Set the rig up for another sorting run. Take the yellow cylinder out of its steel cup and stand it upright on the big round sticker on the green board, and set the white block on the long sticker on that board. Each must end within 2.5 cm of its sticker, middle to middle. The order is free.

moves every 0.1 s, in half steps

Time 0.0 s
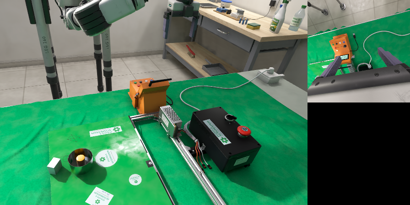C536 R528569451500600501592500540110e455548413

R500500500500500500460
R493502491500500500460e487494495
R484508478500502500460e465482490
R467514457500504500500e436468483
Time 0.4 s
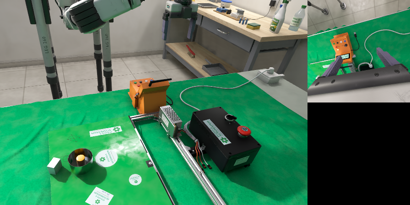C536 R526570448500600500592500539096e452546412

R455520438500506500460e411456479
R446522425500508500460e403468480
R442524422500510500460e411498479
R439524418500512500473e416512481
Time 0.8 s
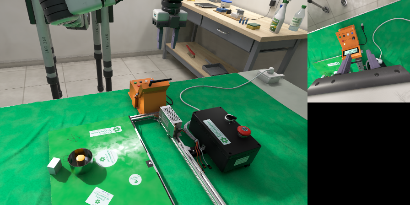C536 R514575432500600500594500533039e433541408

R439524416500512500500e412494489
R439526418500514500500e415494495
R439526418500516500500e425508494
R439526418500516500500
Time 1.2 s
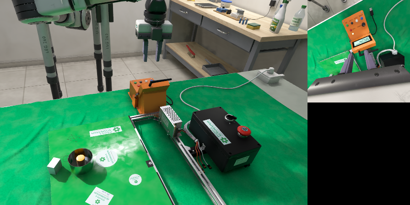C536 R501581413501600500597499523033e414542406

R439524418500516502500
R439524418500516502500
R441524416500516500500
R439526418500516500500
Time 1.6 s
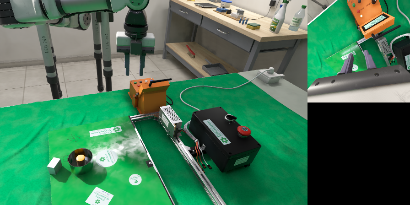C536 R487586395501600501599499511033e401546406

R439526420498516500500
R439526420498518500500
R439526418500516500500
R439524418500516500500
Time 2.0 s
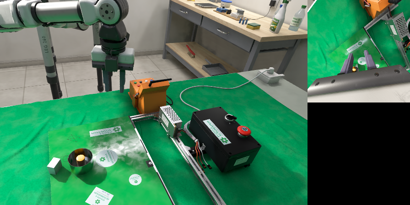C536 R474592378501600501600499498033e391551407

R441526418500516500500
R441524416498514500500
R439524418498512502500
R439526418500512502500
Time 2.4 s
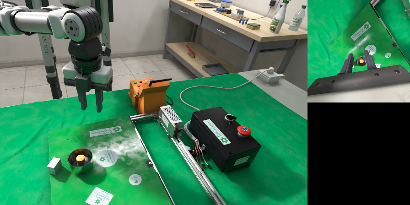C536 R461597360500600501599500488033e386554408

R439528418500512500500
R441530418498510500500
R441534420498506500500
R448542427498504500500
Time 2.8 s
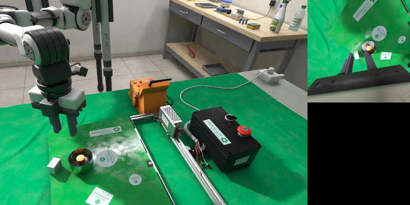C536 R448604342500600501598500482033e386557407

R455552436
R469550455
R483544476
R493528491
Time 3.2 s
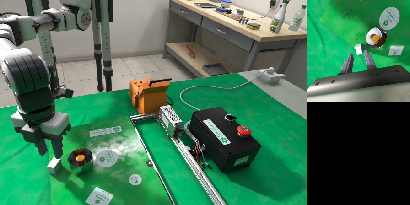C536 R442614334500600501598500481033e388562406

hold
hold
R502500500
hold
hold
R502500500
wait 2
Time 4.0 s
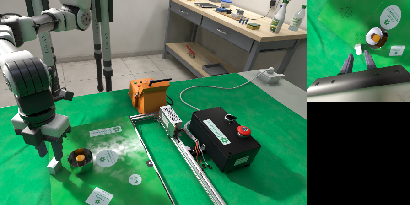C536 R442615334500600500598500481033e388563406

R500500500500502500530
R500502500500514500500
R500504500500528500500
R500506500500534500500
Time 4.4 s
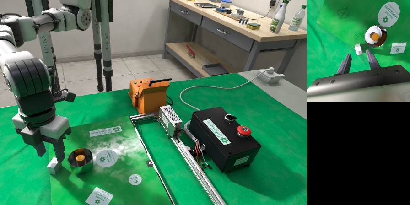C536 R442615334500600500596500471053e388563406

R500504500500536500500
R500502500500536500500
R500502500500534500500
R500504500500534500500
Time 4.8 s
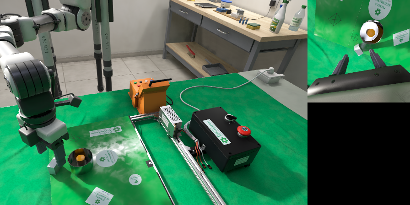C536 R442616334500600500585500447063e388563406

R500504500500534500500
R500502500500534500500
R500502500500536500500
R500502500500536500500
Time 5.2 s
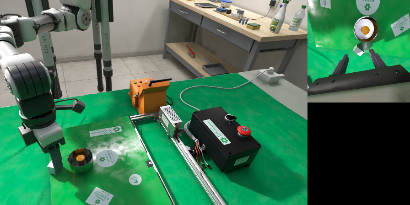C536 R442617334500600500567500426063e388564406

R500502500500534500500
R500502500500534500500
R500502500500534500500
R498502500500534500500
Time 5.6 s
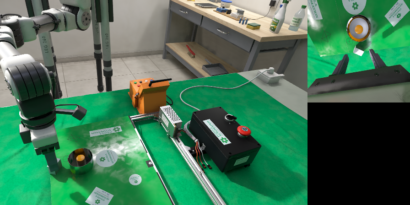C536 R442617334500600500549500413063e388564406

R498504500500534500500
R500504500500534500500
R500504500500534500500
R500502500500536500500
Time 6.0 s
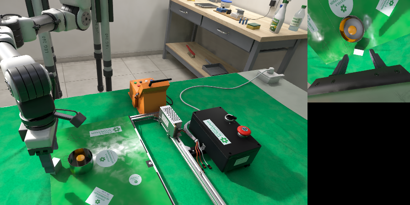C536 R442618334500600500521500402063e388564406

R500502500500536500500
R500504500500534500500
R500504500500534500500
R500504500500532500500
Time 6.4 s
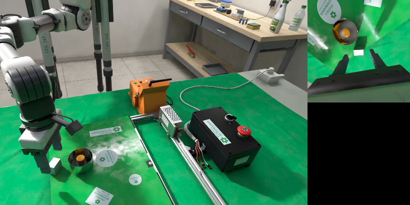C536 R442619334500600500495500400063e388564406

R500508500500528500500
R500520500500518500500
R500530500
R500532500
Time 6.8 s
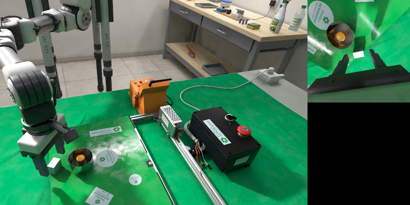C536 R442623334500600500481500402063e387566406

R500528500e498522500
R502516500
R500506500
hold
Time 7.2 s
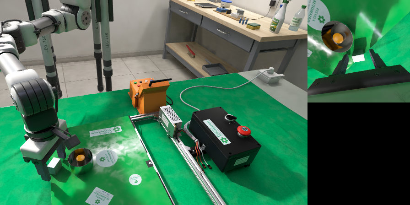C536 R442627334500600500481500402063e387569406

R500500500500500500460
R502500500500500500460
R500500500500500500460
R500500500500500500460
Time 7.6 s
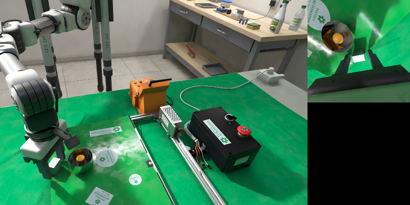C536 R442627334500600500481500402046e387569406

R500500500500500500460
R500500500500500500468
R500496500
R500486500
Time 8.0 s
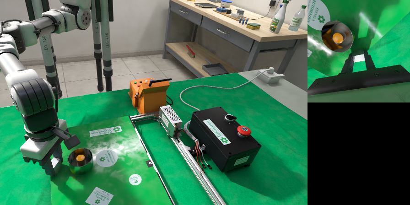C536 R442626334500600500481500402030e387568406

R500472500
R500456500
R500448500
R500454500
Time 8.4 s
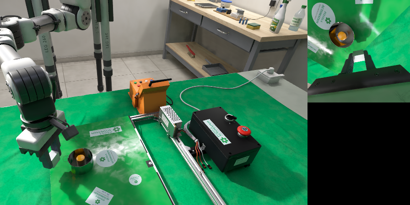C536 R442619334500600500481500402030e388564406

R500468500
R500484500
hold
R500500500
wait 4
R498500500
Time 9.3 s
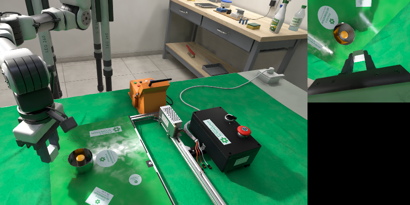C536 R442614334500600500481500402030e388562406

hold
hold
hold
R510498517
R524498536
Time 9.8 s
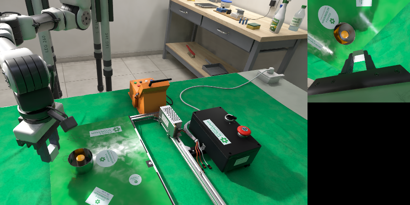C536 R442614334500600500481500402030e387562406

R538498558
R550500575
R557500587
R560500590
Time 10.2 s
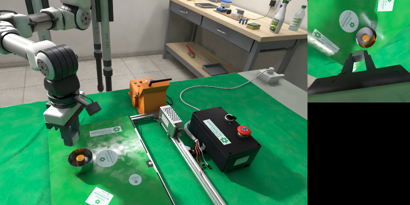C536 R452613350500600499481499402030e383561408

R562500590
R561502588
R556514577
R545528562
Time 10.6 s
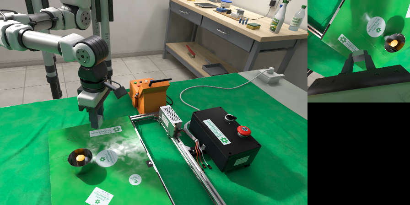C536 R465615369500600499481499402030e384561407

R526546538
R510556515
R502548504
R502530500
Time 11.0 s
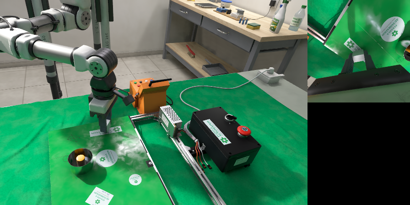C536 R469625374500600500481500402030e385566407

R502514500
hold
hold
R498500500500500500516
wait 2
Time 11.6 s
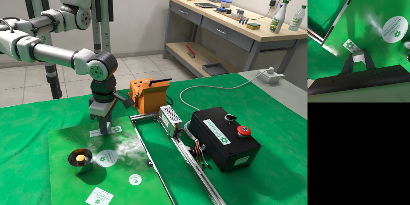C536 R469627374500600500481500402030e385567407

hold
hold
hold
R500498500
R500482500
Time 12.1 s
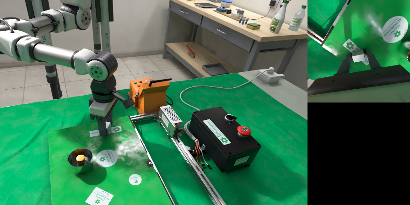C536 R469627374500600500481500402046e385567407

R502462498500500500484
R499444494
R498438484
R489452457
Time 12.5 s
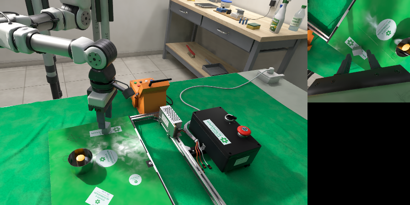C536 R468616372500600500481500402046e385562407

R480472426
R472490406
R470500401
R472504402e533512491
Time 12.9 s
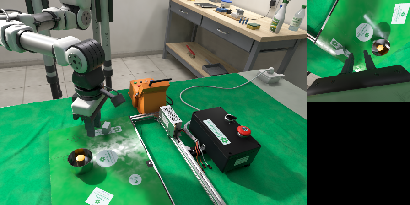C536 R463612354500600501481501402030e390560406

R474506408
R481510432
R487514457
R494512481
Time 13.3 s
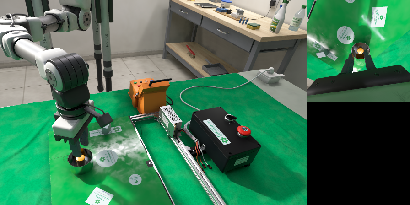C536 R459614339500600501481501402030e397562404

hold
hold
hold
R498514500
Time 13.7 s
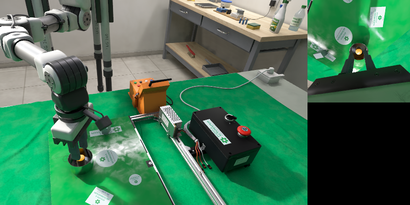C536 R459615338500600500481500402030e397563404

R496528500
R496534502
R498530502
R500528500
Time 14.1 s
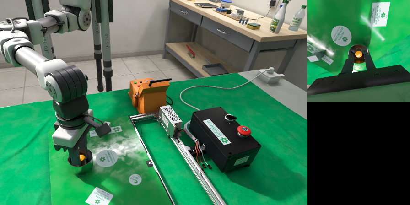C536 R458621339500600500481500402030e396566404

R500526500
R500516500
hold
hold
R502500500500500500470
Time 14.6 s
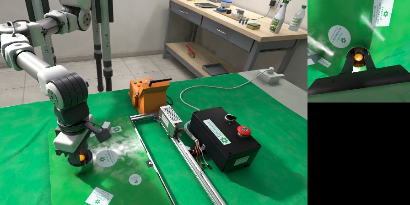C536 R458624338500600500481500402030e396567404

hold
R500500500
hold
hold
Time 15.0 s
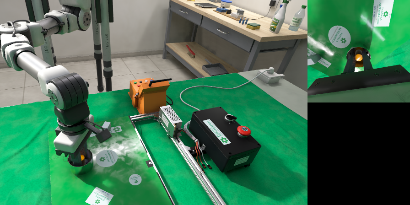C536 R458624338500600500481500402021e396567404

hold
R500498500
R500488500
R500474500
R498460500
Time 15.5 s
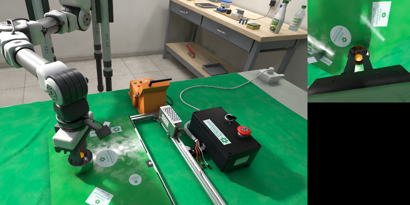C536 R458621338500600500481500402021e396566404

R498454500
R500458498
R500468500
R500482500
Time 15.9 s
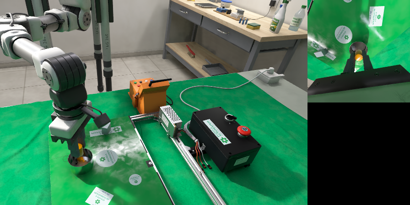C536 R458613338500600500481500402022e396561404

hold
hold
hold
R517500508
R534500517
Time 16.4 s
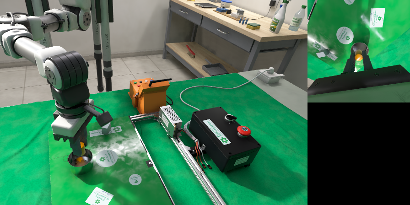C536 R460612339500600500481500402021e397561404

R553502527
R564506532
R557518528
R542532520
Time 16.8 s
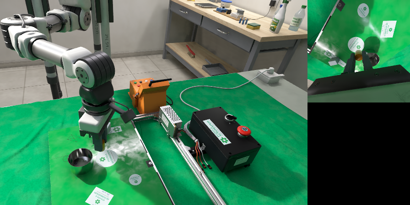C536 R472615345500600500481500402021e402562403

R523546510
R508550503
R500542500
R498528500
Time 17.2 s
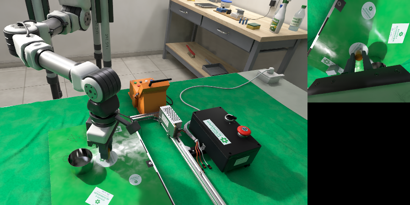C536 R474624346500600500481500402021e404566402

R498514500
hold
hold
R500500500500500500514
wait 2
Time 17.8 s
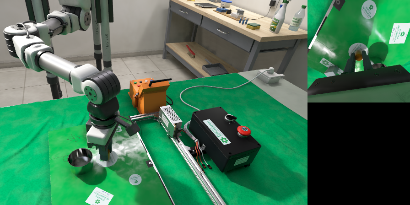C536 R474625346500600500481500402025e403567402

hold
hold
hold
R500492500
R500478500
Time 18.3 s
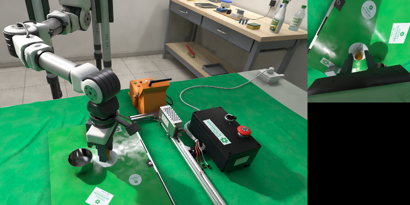C536 R474624346500600500481500402035e403567402

R500456500500500500540
R500434500500500500540
R503418506500500500540
R508412515500500500540
